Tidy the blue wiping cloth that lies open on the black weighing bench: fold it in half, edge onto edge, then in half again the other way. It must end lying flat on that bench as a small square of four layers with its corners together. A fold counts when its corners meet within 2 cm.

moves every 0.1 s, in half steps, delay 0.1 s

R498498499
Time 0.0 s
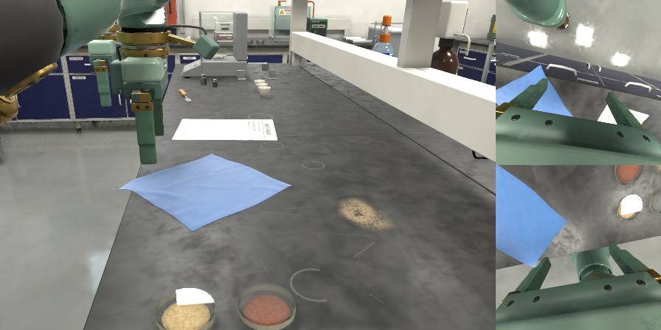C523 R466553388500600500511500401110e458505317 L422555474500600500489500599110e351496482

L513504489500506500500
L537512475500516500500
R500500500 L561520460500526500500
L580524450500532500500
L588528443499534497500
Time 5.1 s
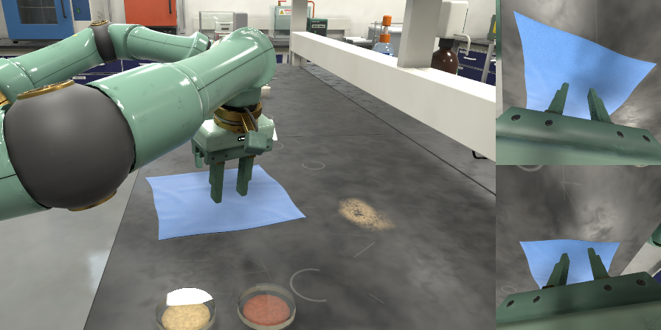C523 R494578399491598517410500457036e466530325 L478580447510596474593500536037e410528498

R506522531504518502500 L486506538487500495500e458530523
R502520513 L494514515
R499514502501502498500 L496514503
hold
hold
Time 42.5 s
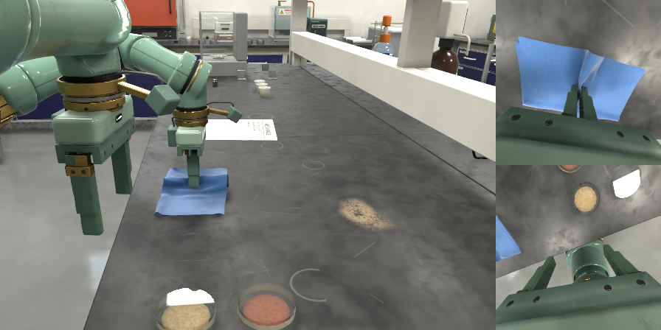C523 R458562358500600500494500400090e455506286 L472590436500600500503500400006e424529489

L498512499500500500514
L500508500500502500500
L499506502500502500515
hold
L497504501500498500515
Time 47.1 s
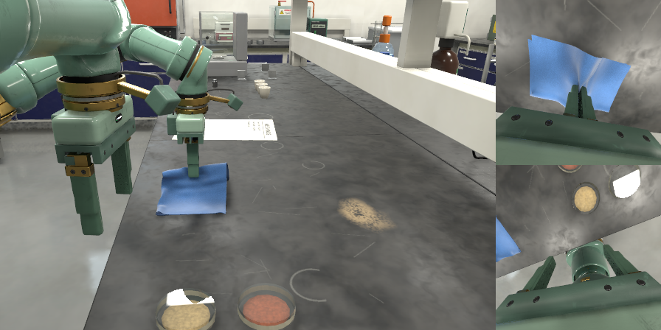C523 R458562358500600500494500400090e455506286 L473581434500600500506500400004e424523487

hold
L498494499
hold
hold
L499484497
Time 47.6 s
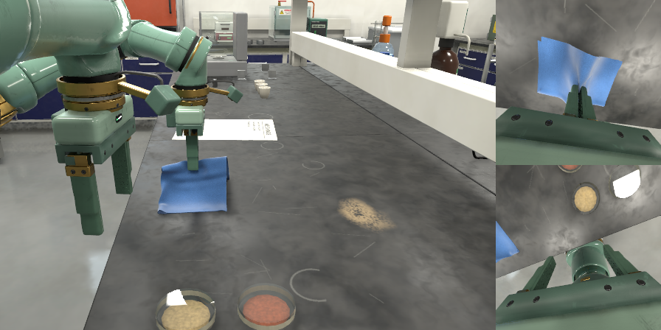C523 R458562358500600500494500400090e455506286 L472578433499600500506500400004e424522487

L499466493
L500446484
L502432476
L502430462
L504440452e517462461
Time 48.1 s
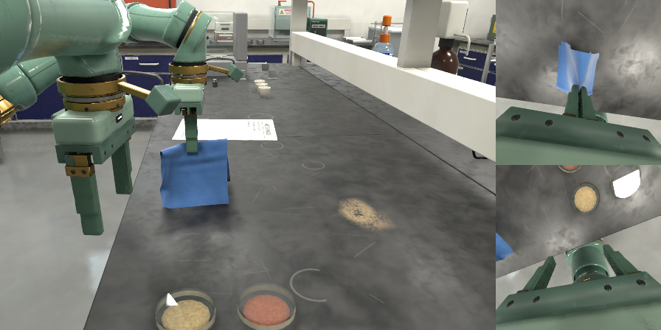C523 R458562358500600500494500400090e455506286 L473564428500600500506500400004e425513481

L503464454e519476465
L502484460e516488475
L501496478
L499498493
hold
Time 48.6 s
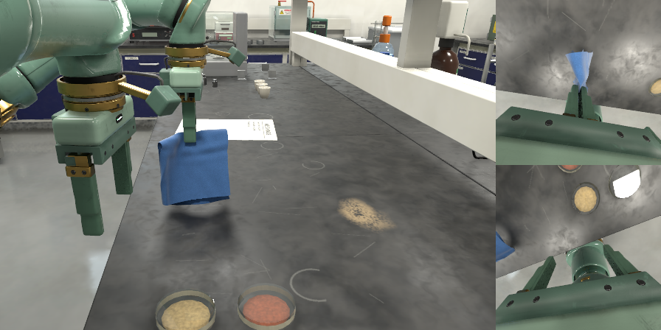C523 R458562358500600500494500400090e455506286 L473559419500600500506500400004e428509475

hold
hold
hold
hold
hold
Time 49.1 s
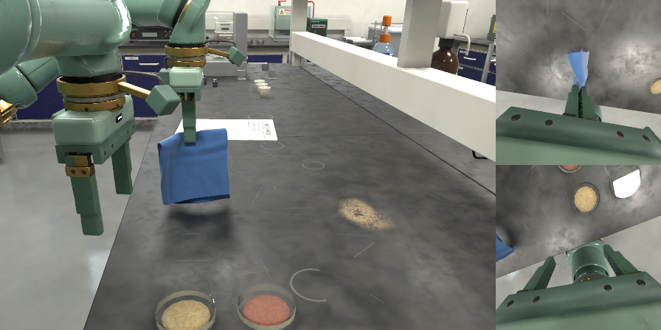C523 R458562358500600500494500400090e455506286 L473559419500600500506500400004e428509476

hold
hold
hold
hold
hold
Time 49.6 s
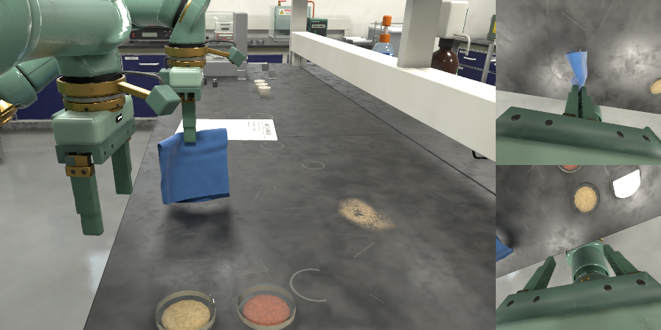C523 R458562358500600500494500400090e455506286 L473559419500600500506500400004e428509476

hold
hold
hold
hold
hold
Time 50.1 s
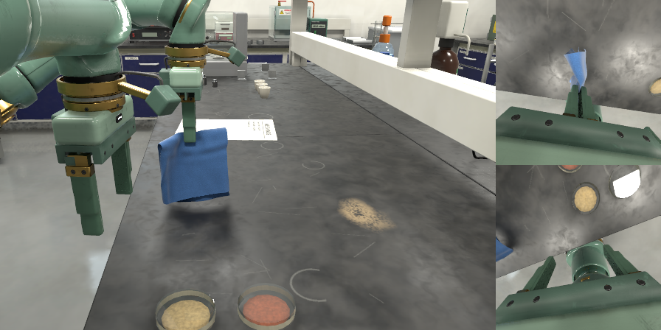C523 R458562358500600500494500400090e455506286 L473559419500600500506500400004e428509476

hold
hold
hold
hold
hold
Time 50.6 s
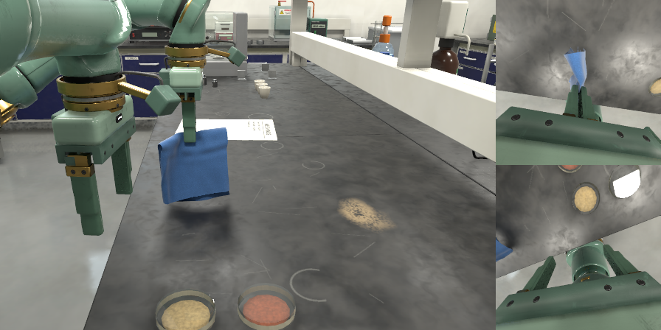C523 R458562358500600500494500400090e455506286 L473559419500600500506500400004e428509476

hold
hold
hold
hold
hold
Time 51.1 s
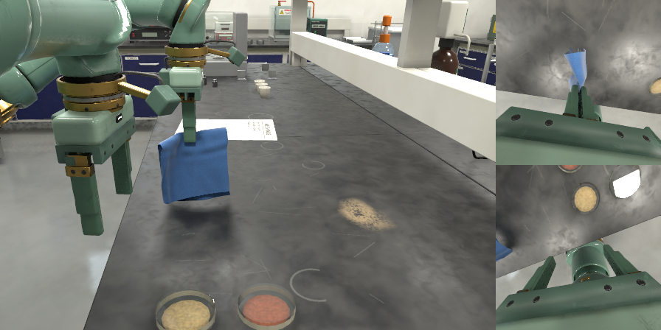C523 R458562358500600500494500400090e455506286 L473559419500600500506500400004e428509476

hold
hold
hold
hold
hold
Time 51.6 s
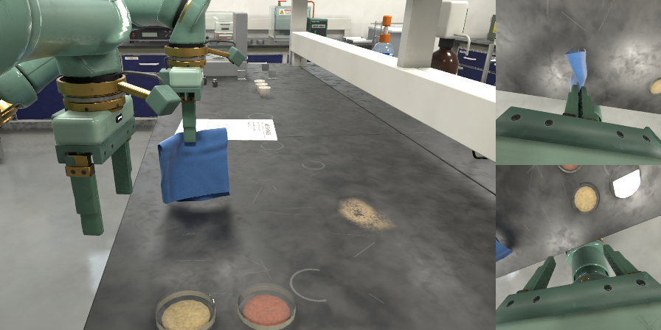C523 R458562358500600500494500400090e455506286 L473559419500600500506500400004e428509476

hold
hold
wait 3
L498506517494500499500
L495512534488500498500
L495516543485500499500
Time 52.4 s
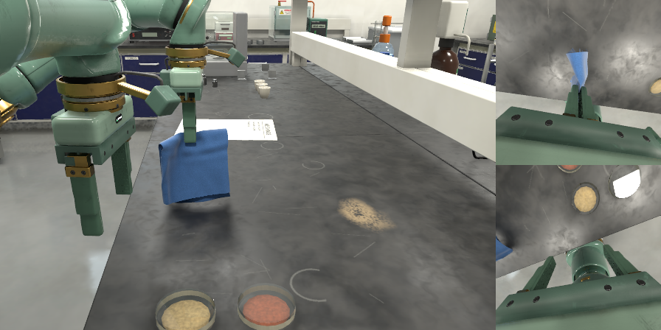C523 R458562358500600500494500400090e455506286 L473561424500600494506494400004e426512480

L496516544482500499500
L496524557476500498500
L493532571467500498500
L493540576462498498500
L494546570461498497500
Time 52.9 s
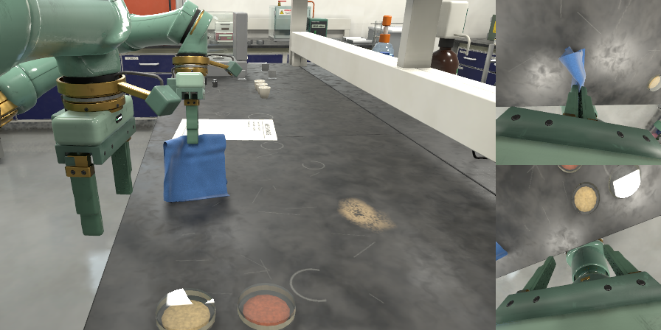C523 R458562358500600500494500400090e455506286 L472570441502594466506466406004e412527496

L494552561465500497500
L494554556470500497500
L495554550471500498500
L496550545473500499500e468522512
L495540538478500499500e473512508
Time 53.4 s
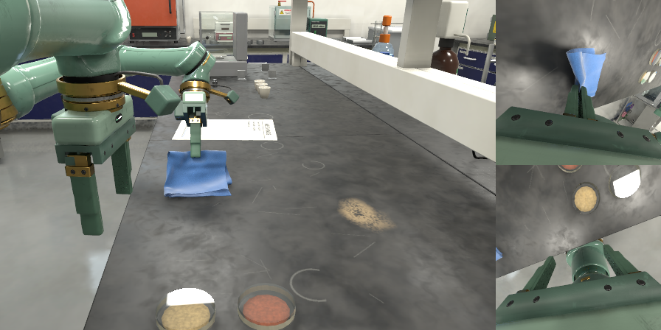C523 R458562358500600500494500400090e455506286 L471583454503582442505442419004e400540503

L496528532483498498500e481508506
L495524525488500498500e489504503
L497518521491500500515
L498504508496500500500
L498492495
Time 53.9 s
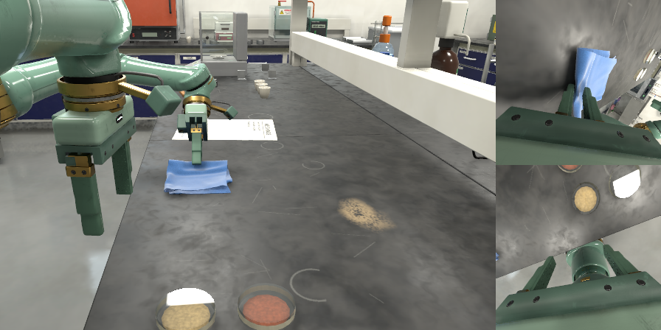C523 R458562358500600500494500400090e455506286 L471588460504574433504433426019e397541504

L499494493
L500496496
hold
hold
L498488524500500500503
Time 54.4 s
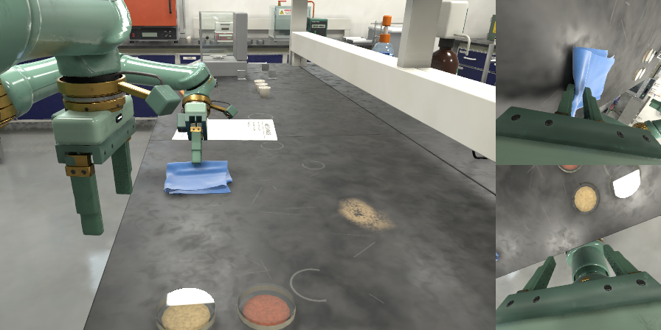C523 R458562358500600500494500400090e455506286 L471588459504574433505433426019e397541504

L496476544503500499508e492512502
L497460535518500501500
L498448517535500503507
L499432506548500504500
L498428508556500506505
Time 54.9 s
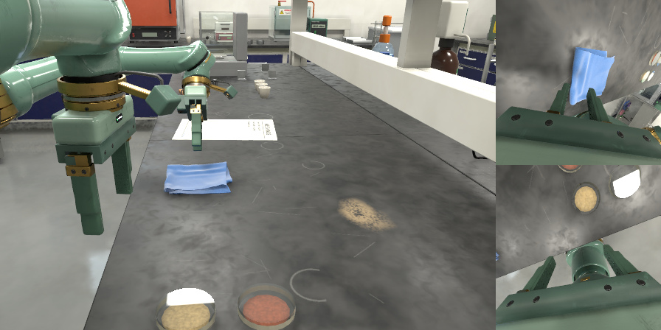C523 R458562358500600500494500400090e455506286 L470574467503590457506456410039e398537504

L499432511561502506500
L500438509559502505500
L501452507548500504500
L500470504536500501500
L498486504520500502500
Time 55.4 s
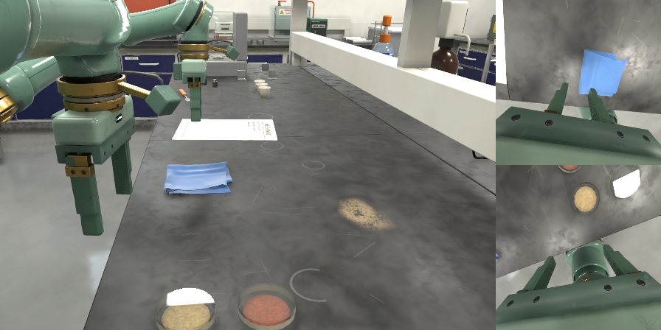C523 R458562358500600500494500400090e455506286 L471562469501600497506497400039e405524498

L497494501
hold
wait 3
L499500497
hold
hold
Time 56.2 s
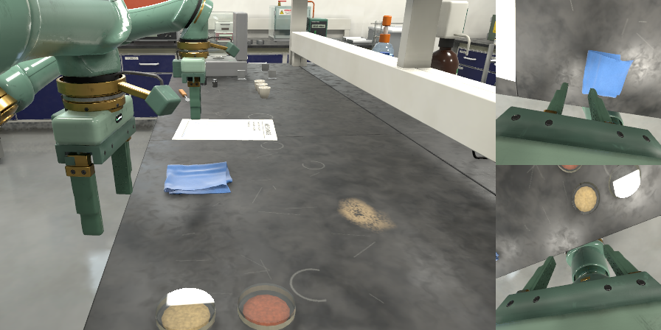C523 R458562358500600500494500400090e455506286 L470562469500600500506500400039e406523498

hold
L514512487500500500489
L532530472500498500474
L547546460e552514481
L554554452501496498487
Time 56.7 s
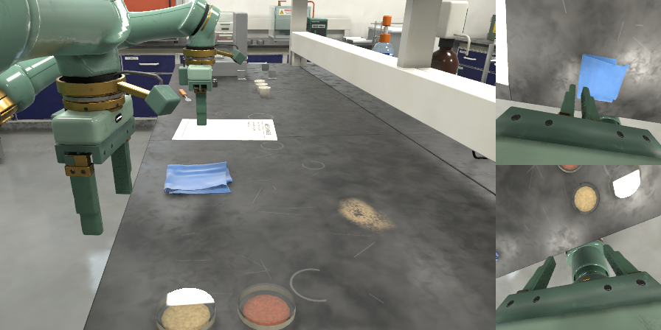C523 R458562358500600500494500400090e455506286 L477568464499600500507500400013e413524495

L555562450501496498500
L554564452501496498500
L545560461
L532552472499496497500
L515536485
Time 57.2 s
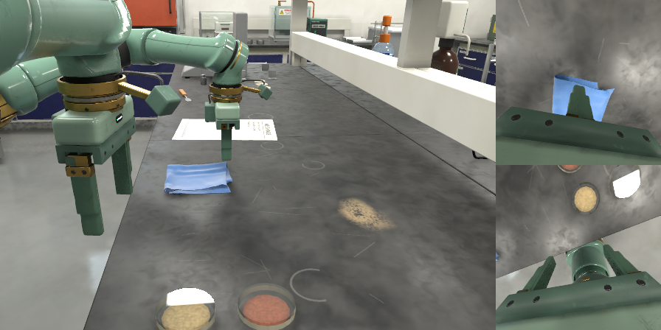C523 R459562358500600500494500400090e455506286 L490585452499600500512500401000e426529487

L505522496
L500510500
hold
L498500499
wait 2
L498508499e501512503
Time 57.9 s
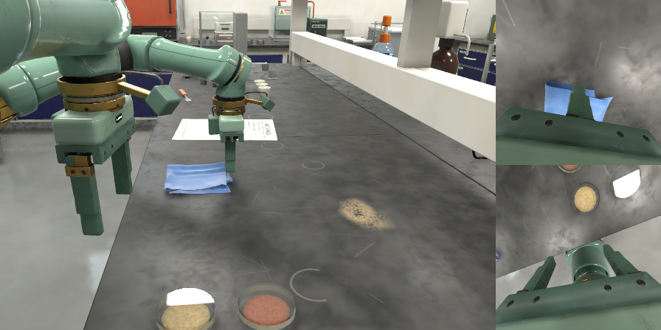C523 R458562358500600500494500400090e455506286 L490588452500600500512500401000e427530487

L498518499
L500524500
L500520500
hold
L497508501
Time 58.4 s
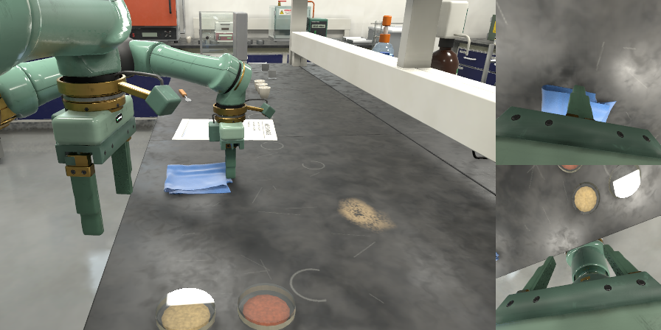C523 R458562358500600500494500400090e455506286 L490591452500600500512500401000e427533487

hold
hold
L496506507499494502500
L494506515499484502500
L491506525502474501500
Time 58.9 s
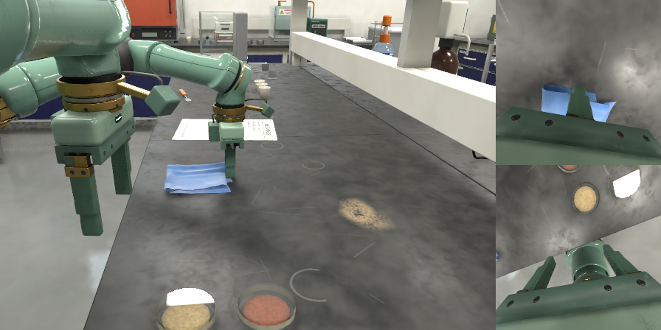C523 R458562358500600500494500400090e455506286 L490591453500600499517499401000e427533488

L487506532502468501500
L486506533500466500500
L484506533500464500500
L482506533502464501500
L481506531502466501500e477508517
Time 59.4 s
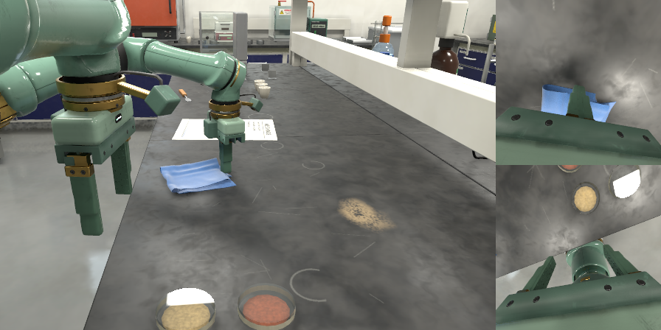C523 R458562358500600500494500400090e455506286 L486591462500600500550500413000e421531492

L479506530500466500500e474506518
L476506530500464500500e472498517
L474506527502464501500e476500514
L473506524502464501500
L473506524500464500500
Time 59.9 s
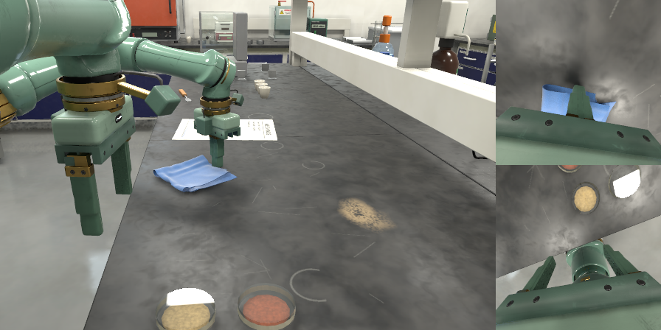C523 R458562358500600500494500400090e455506286 L481591468501600500573500431000e414531496

L471504523499466502500
L473504520501470503500
L479504513502476501500
L487504507
L494504503499496502500
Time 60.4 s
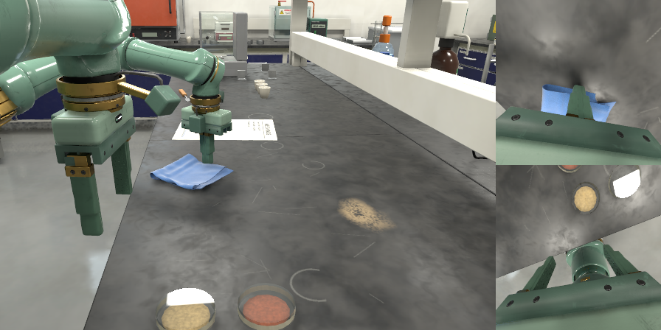C523 R458562358500600500494500400090e455506286 L476591472501600500587499450000e408531499

hold
hold
L497494501
L500484500502500501514
L509478496
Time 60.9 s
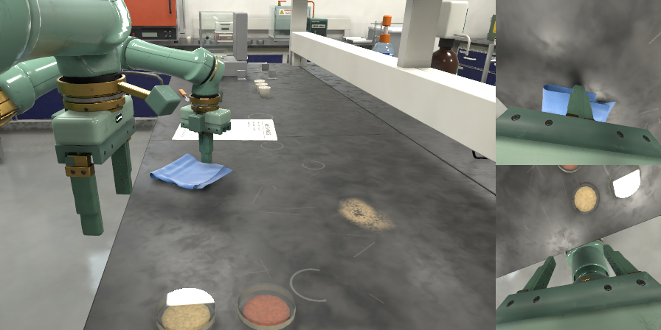C523 R458562358500600500494500400090e455506286 L476590472500600500587500451014e409530499

L516478491500500500521
L524486486
L528496483
L518506487
L507514492
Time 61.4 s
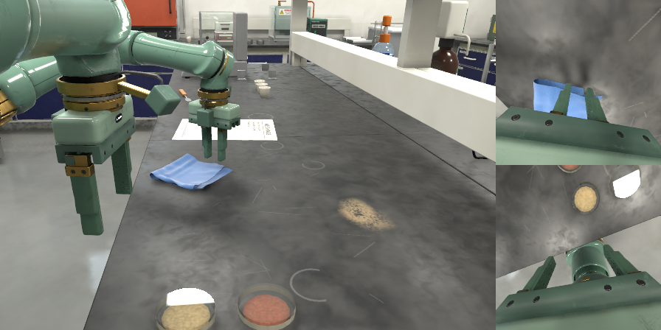C523 R459562358500600500494500400090e455506286 L481588469499600500587500450027e414528495

L501520498
L498522499e500518504
L498514499
hold
hold
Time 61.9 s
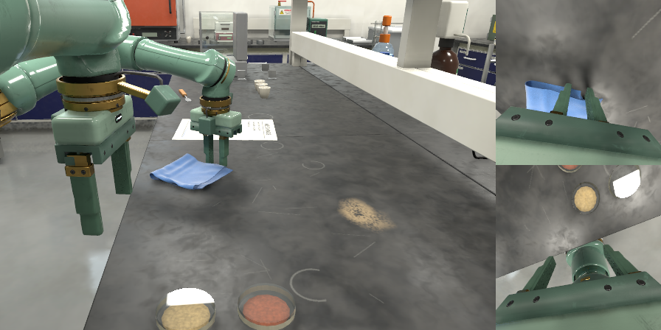C523 R458562358500600500494500400090e455506286 L482591468500600500587500450027e415530495

L500504500500500500492
L500504500500500500485
hold
L497504501501498498495
hold
L498504499500502500500
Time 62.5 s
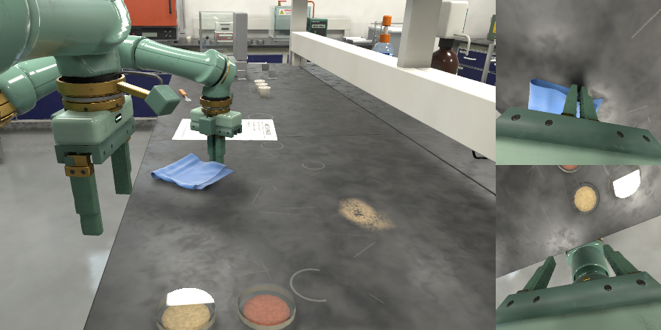C523 R458562358500600500494500400090e455506286 L482591468500600500587500451007e415530496

hold
L499504502500500500500
L499504502
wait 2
L497502501
L498490499
L497476496
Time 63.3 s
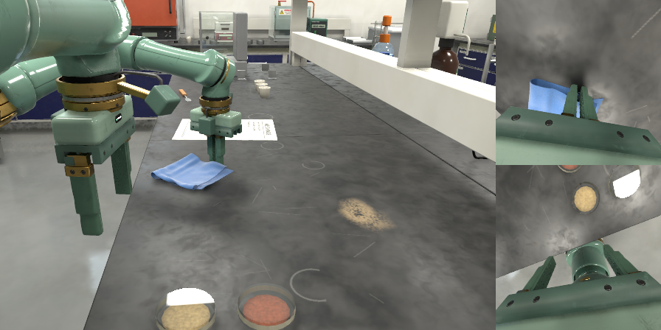C523 R458563358500600500494500400090e455506286 L482591468500600500587500451007e415530495

L495460493
L492452489
L492454489
L494462490
L495478493
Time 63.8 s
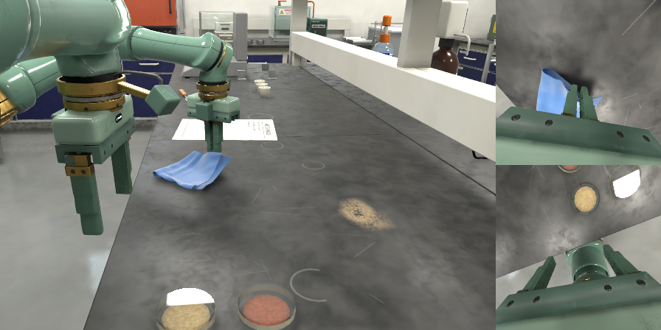C523 R458562358500600500494500400090e455506286 L480581466500600500587500451007e414524495

L497492496
hold
hold
hold
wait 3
L501512503
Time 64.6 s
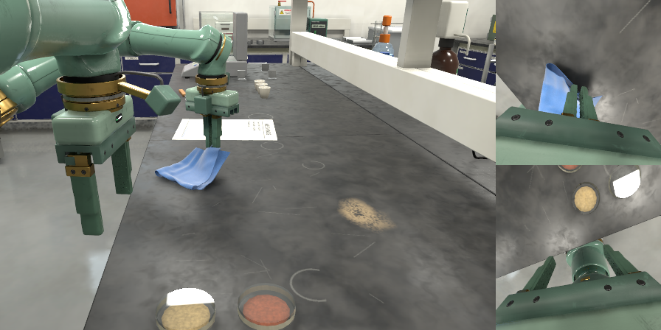C523 R458562358500600500494500400090e455506286 L480579465500600500587500451007e414524494

L502528508
L505540512
L505544512
L502540508e504526505
L502530505500500500506
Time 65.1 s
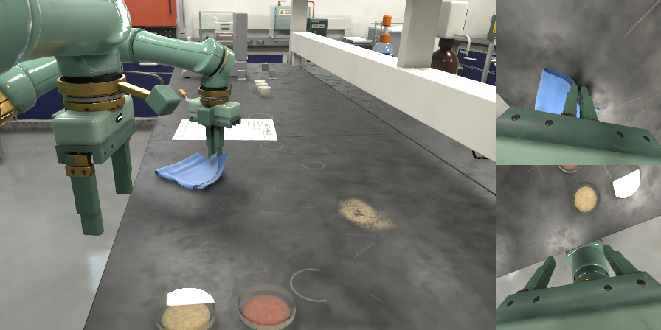C523 R458562358500600500494500400090e455506286 L481588468500600500587501451007e415529495

L500518504
L499504502498500499512
hold
L500500500500500500503
L499494502
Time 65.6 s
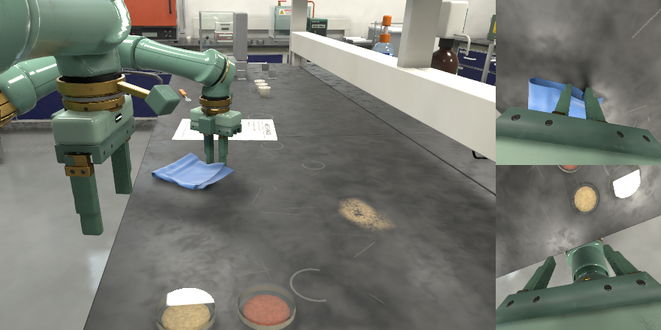C523 R458562358500600500494500400090e455506286 L482591468500600499587500450027e415530496

L501484503501498498503
L501468503
L498458499500504500510
L486462488500524500500
L474470477500544500509
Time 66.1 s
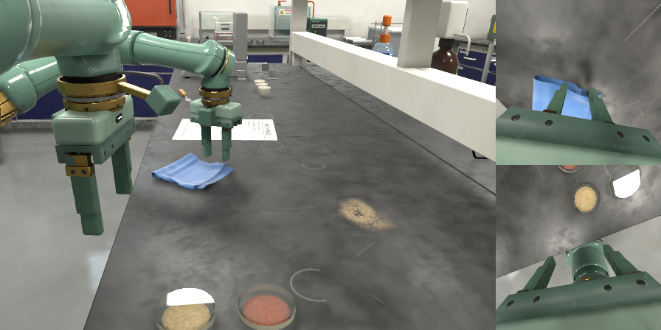C523 R458562358500600500494500400090e455506286 L481584468500600500585500448040e413527495

L466476470500554500500
L463484468499556502510e485504510
L461490467499554502500e488510509
L459494466500554500505e489508508
L462496465500554500500e490506506
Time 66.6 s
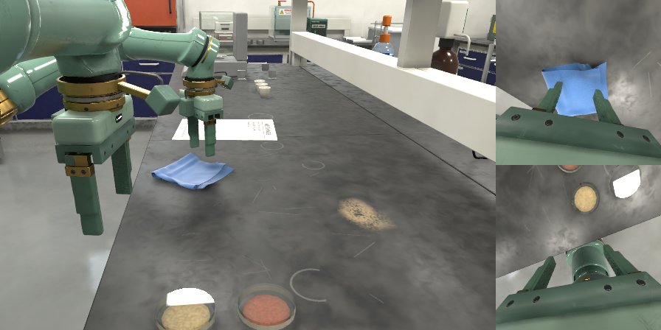C523 R458562358500600500494500400090e455506286 L472580460500600500550500413064e409528498

L466498470499552502500e493506505
L474498477499544502500e495504504
L481498485500536500500e496502503
L489504491500520500500e497508501
L495512497
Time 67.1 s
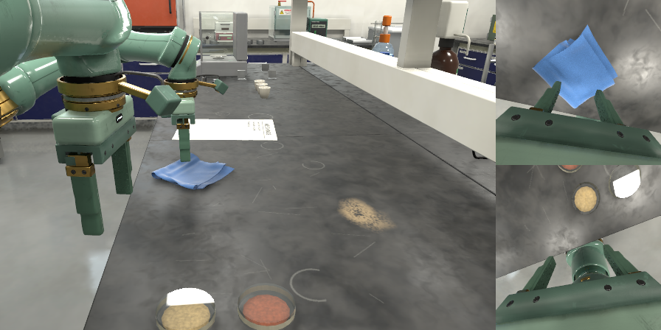C523 R458562358500600500494500400090e455506286 L465580454500600500510500401064e408529499

L498510499
L498504499500500500500
hold
hold
L493516508500500500488
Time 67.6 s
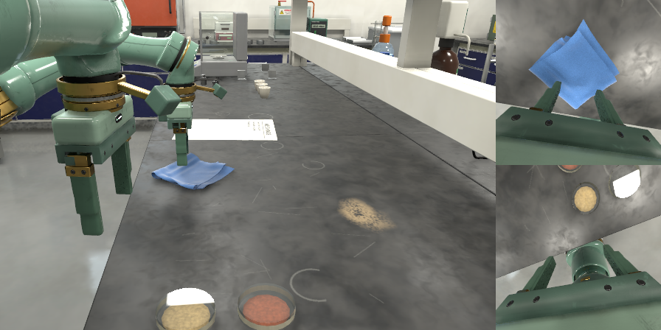C523 R458562358500600500494500400090e455506286 L464582454500600500509500400064e408530499

L489532517
L491536513
L495532504
L498526499
L498518499
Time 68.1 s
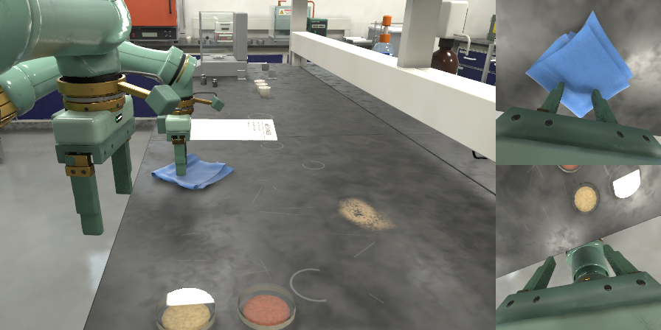C523 R458562358500600500494500400090e455506286 L463590456500600500509500400052e406534501

L500508500
hold
L500504500
hold
L500504500500498500500
L500504500500486500500
L501506498500470500500
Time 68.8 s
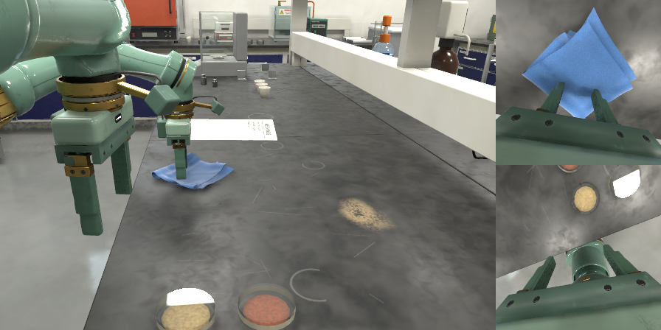C523 R458562358500600500494500400090e455506286 L463591456500600500511500401052e406534501

L504506497500450500500
L505506496500434500500e506496497
L505506496500428500500
L505506496499426502500
L503506495499424502500
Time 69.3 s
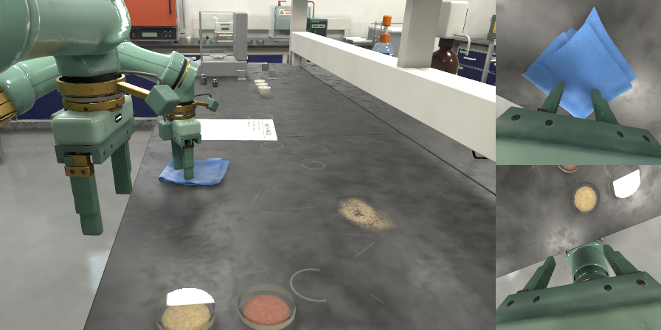C523 R458562358500600500494500400090e455506286 L464591455500600500560500420052e407531499

L503506495500424500500e507494495
L503506495500424500500
L502506496500424500500
L500506496500426500500
L501506494500426500500e505490496
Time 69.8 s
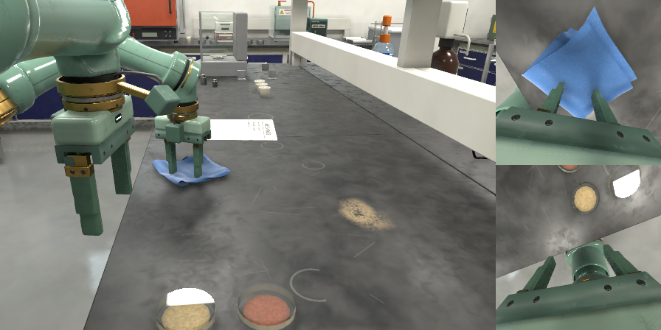C523 R458562358500600500494500400090e455506286 L465591454500600500598500478052e409527498

L501506494500424500500
L498506495499424502500
L496506495500426500500
L496506495500426500500e503490495
L494506494500424500500
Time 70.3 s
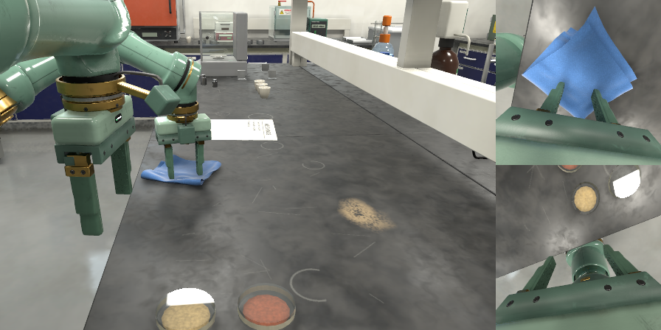C523 R458562358500600500494500400090e455506286 L465591452500600500586500551052e409523496

L492506493500424500500
L486506492500424500500e494486499
L479506493499426502500e489492503
L474504493499426502500
L471504491500424500500
